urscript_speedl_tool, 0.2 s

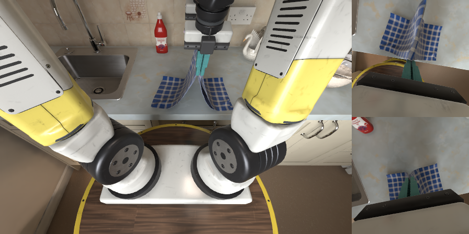R 88 278 613, 0 99 14, 100 1 -4, 4. L 79 271 402, 1 98 21, 100 0 -5, 3. Head 0 52. Camera 1394, 0 79 61, 100 0 0

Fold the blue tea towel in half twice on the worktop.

speedl(in_tool([-0.055, 0.036, -0.198, 0.00, -0.09, 0.36]), a=5) # right
rq_move(250) # right
speedl(in_tool([-0.039, -0.032, -0.197, -0.08, 0.01, 0.30]), a=5) # left
rq_move(252) # left
set_head([0.00, 0.00])
